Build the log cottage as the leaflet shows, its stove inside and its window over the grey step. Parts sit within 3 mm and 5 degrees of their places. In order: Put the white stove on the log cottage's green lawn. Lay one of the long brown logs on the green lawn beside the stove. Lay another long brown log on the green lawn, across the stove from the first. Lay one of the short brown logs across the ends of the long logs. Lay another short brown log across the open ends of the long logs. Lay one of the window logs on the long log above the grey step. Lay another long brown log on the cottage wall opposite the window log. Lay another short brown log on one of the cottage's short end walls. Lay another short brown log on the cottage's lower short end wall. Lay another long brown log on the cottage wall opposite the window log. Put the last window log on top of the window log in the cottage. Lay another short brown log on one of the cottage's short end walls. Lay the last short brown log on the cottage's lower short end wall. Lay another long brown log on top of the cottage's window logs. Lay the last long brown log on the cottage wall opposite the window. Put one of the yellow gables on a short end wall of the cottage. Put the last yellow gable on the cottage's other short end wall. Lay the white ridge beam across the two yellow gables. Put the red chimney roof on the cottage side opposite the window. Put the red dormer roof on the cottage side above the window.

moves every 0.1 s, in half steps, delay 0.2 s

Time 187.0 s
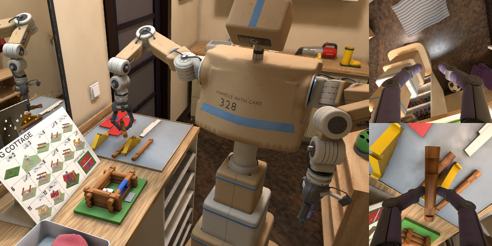C528 R428684569500600500594500534016t500484645i500516646e456585606 L588661409500600500432500426029t500523646i500478647e638573419

R490494380500454502500
R498494414500466502500
R505494444498478500500
R508494461498486500500
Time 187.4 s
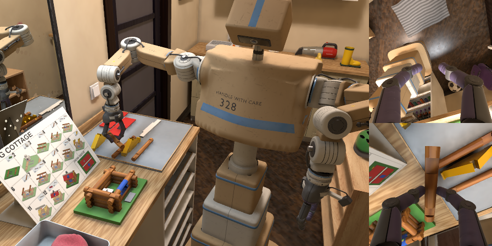C528 R424684543500600500577500564016t500484645i500516646e441595589 L588661409500600500432500426029t500523646i500478647e638573419

R507496463500486502500
R508496461500484502500
R510496459500484500500e484510458 Le496500501
R523494435500476500500e475502438
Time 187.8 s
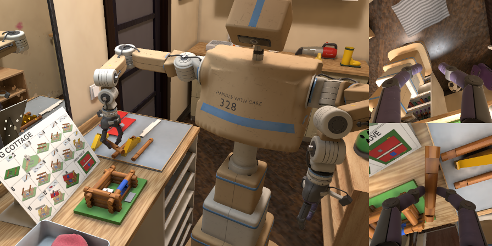C528 R425683532499600499567501575016t500484645i500516646e436599581 L588661409500600500432500426029t500523646i500478647e638573419

R536490405500462502500e473496409
R551496394500456500500e476488390 Le498500500
R557504395500458500500e483482385
R543514423500470502500e495480409
